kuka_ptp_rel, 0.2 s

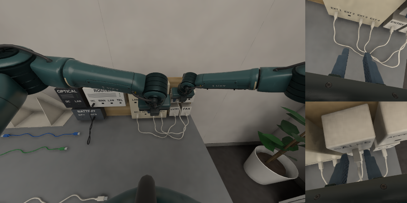R joints 106 34 -118 90 -107 55 -115, 618 -181 967, 53 -1 -85, -1 -100 0, 31. L joints 108 12 -100 107 -107 82 -82, 461 -23 1026, 52 0 -85, 1 -100 0, 30. Torso joints 391. Base. Camera 117 -4 1334, 80 -4 -60, -5 -100 0

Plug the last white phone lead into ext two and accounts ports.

R: PTP_REL {A1 2.81, A2 0.33, A3 -0.10, A4 3.94, A5 0.06, A6 3.23, A7 4.67}
L: PTP_REL {A1 -0.23, A2 2.26, A3 -1.15, A4 3.57, A5 -0.69, A6 1.90, A7 5.52}
